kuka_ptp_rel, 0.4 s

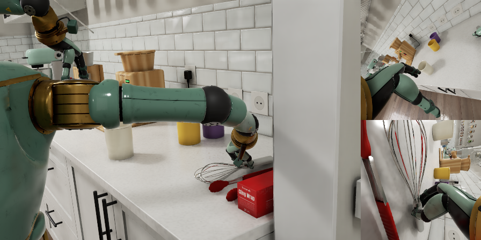R joints 77 70 76 61 -41 -22 -101, 493 -445 20, 43 -40 -81, 68 73 0, 13, tips 13 25 104, 18 51 105, 3 52 104. L joints 144 3 86 97 107 85 -87, 325 -53 290, 0 0 -100, -100 0 0, 81, tips 13 10 103, 18 -89 104, 3 -89 105. Torso joints 756. Camera -469 -483 385, 95 21 -23, 20 -98 -7

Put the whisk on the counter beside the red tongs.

R: PTP_REL {A1 0.03, A2 0.06, A3 -0.02, A4 0.10, A5 -0.06, A6 0.04, A7 0.06}
R: GRIP(12.4)
R: SET_thumb({thumb_x -2.3, thumb_y -17.2, thumb_z 5.8})
R: SET_index({index_x 0.8, index_y 10.5, index_z 3.8})
R: SET_middle({middle_x -0.5, middle_y 4.1, middle_z 1.5})
L: PTP_REL {A1 0.03, A2 0.03, A3 0.02, A4 0.06, A5 0.02, A6 0.01, A7 0.04}
